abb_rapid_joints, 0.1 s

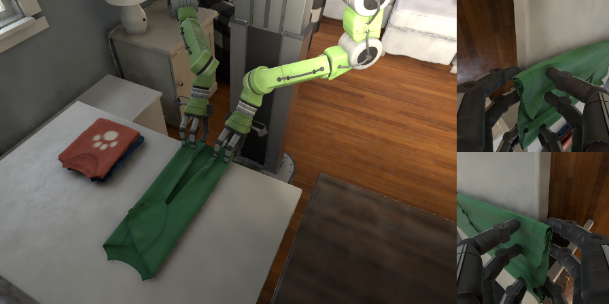R joints -46 -46 22 106 137 57 38, 338 -59 772, 63 15 -76, -76 -3 -64, 29, tips 18 -22 147, 18 23 146, -18 23 147, -18 -22 146. L joints -49 -41 14 111 133 62 43, 335 61 772, 64 -12 -76, 76 2 65, 29, tips 18 23 147, 18 -23 147, -18 -23 147, -18 23 146. Torso joints 741. Base. Camera 847 356 1490, -57 -31 -76, -48 88 0
T_ROB_R: MoveAbsJ [-45.6,-46.0,22.1,105.6,137.3,57.3,37.8], vmax, fine, tool0;
T_ROB_R: g_MoveTo 29.3;
T_ROB_R: Set_thumb [18.2,-22.4,146.5];
T_ROB_R: Set_index [18.4,22.8,146.2];
T_ROB_R: Set_middle [-18.4,22.9,146.5];
T_ROB_R: Set_ring [-18.4,-22.4,146.5];
T_ROB_L: MoveAbsJ [-48.8,-41.3,13.7,110.7,132.9,62.0,42.8], vmax, fine, tool0;
T_ROB_L: g_MoveTo 29.3;
T_ROB_L: Set_thumb [18.2,22.5,146.5];
T_ROB_L: Set_index [18.4,-22.8,146.5];
T_ROB_L: Set_middle [-18.4,-23.1,146.6];
T_ROB_L: Set_ring [-18.4,23.2,146.4];
Set_torso [740.8];
Set_base [0.0,0.0,0.0];

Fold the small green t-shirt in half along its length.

T_ROB_R: MoveAbsJ [-46.4,-46.5,22.0,106.1,136.8,57.6,38.6], vmax, fine, tool0;
T_ROB_R: g_MoveTo 16.3;
T_ROB_R: Set_thumb [18.2,-17.4,146.5];
T_ROB_R: Set_index [18.4,14.4,146.1];
T_ROB_R: Set_middle [-18.4,17.8,146.5];
T_ROB_R: Set_ring [-18.4,-17.3,146.5];
T_ROB_L: MoveAbsJ [-49.8,-41.7,13.6,111.0,132.1,62.4,44.0], vmax, fine, tool0;
T_ROB_L: g_MoveTo 19.5;
T_ROB_L: Set_thumb [18.2,17.5,146.5];
T_ROB_L: Set_index [18.4,-17.8,146.5];
T_ROB_L: Set_middle [-18.4,-18.0,146.6];
T_ROB_L: Set_ring [-18.4,13.2,146.3];
Set_base [0.0,-0.1,0.0];
